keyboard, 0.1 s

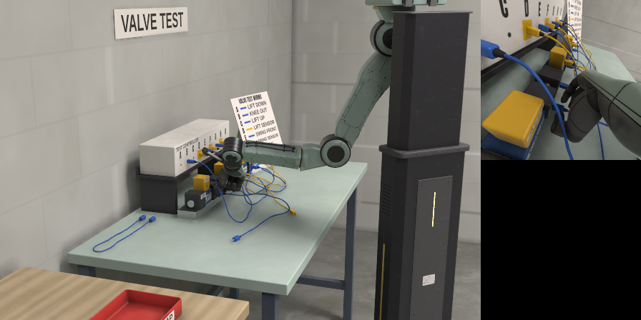R -73 698 2259, -33 93 14, 40 0 92, 12, tips 23 35 129, 24 79 130, 8 53 88, -14 48 79. Base. Camera 748, 0 24 97, 100 1 0

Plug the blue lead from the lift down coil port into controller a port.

> d3 r6 s2
